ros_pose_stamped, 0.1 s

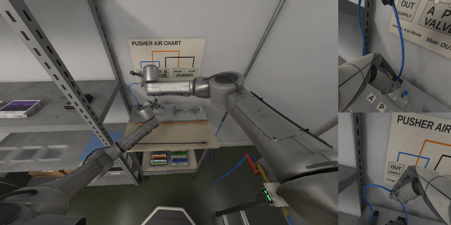R 803 220 272, 22 43 -88, 97 -2 23, 0, tips 17 43 135, 18 56 136, 7 49 67, -11 46 60. L 807 140 89, 61 -50 -61, -63 -78 0, 0, tips 17 -39 133, 18 -61 135, 7 -49 68, -11 -46 60. Base. Head 3 44. Camera 137 6 667, 72 4 -70, 5 -100 0
right_pose: {position: {x: 0.8031, y: 0.2197, z: 0.2722}, orientation: {x: -0.674, y: -0.696, z: -0.238, w: 0.073}}
right_gripper: {position: 0.0000}
right_thumb: {thumb_x: 0.0172, thumb_y: 0.0428, thumb_z: 0.1347}
right_index: {index_x: 0.0178, index_y: 0.0559, index_z: 0.1358}
right_middle: {middle_x: 0.0069, middle_y: 0.0487, middle_z: 0.0674}
right_ring: {ring_x: -0.0109, ring_y: 0.0463, ring_z: 0.0600}
left_pose: {position: {x: 0.8070, y: 0.1404, z: 0.0890}, orientation: {x: 0.846, y: -0.300, z: 0.416, w: 0.148}}
left_gripper: {position: 0.0000}
left_thumb: {thumb_x: 0.0167, thumb_y: -0.0386, thumb_z: 0.1334}
left_index: {index_x: 0.0181, index_y: -0.0608, index_z: 0.1353}
left_middle: {middle_x: 0.0071, middle_y: -0.0488, middle_z: 0.0679}
left_ring: {ring_x: -0.0109, ring_y: -0.0464, ring_z: 0.0603}
base: {forward: 0.0000, left: 0.0000, turn_left: 0.000}
head: {pan: 0.054, tilt: 0.769}

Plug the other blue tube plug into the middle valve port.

right_pose: {position: {x: 0.8038, y: 0.2201, z: 0.2709}, orientation: {x: -0.674, y: -0.696, z: -0.238, w: 0.073}}
right_thumb: {thumb_x: 0.0186, thumb_y: 0.0573, thumb_z: 0.1304}
right_index: {index_x: 0.0200, index_y: 0.0427, index_z: 0.1315}
right_middle: {middle_x: 0.0069, middle_y: 0.0484, middle_z: 0.0677}
right_ring: {ring_x: -0.0109, ring_y: 0.0462, ring_z: 0.0603}
left_pose: {position: {x: 0.8069, y: 0.1413, z: 0.0798}, orientation: {x: 0.847, y: -0.299, z: 0.413, w: 0.149}}
left_thumb: {thumb_x: 0.0206, thumb_y: -0.0683, thumb_z: 0.1204}
left_index: {index_x: 0.0230, index_y: -0.0308, index_z: 0.1203}
left_middle: {middle_x: 0.0071, middle_y: -0.0488, middle_z: 0.0677}
left_ring: {ring_x: -0.0109, ring_y: -0.0465, ring_z: 0.0602}
base: {forward: 0.0001, left: 0.0000, turn_left: 0.000}
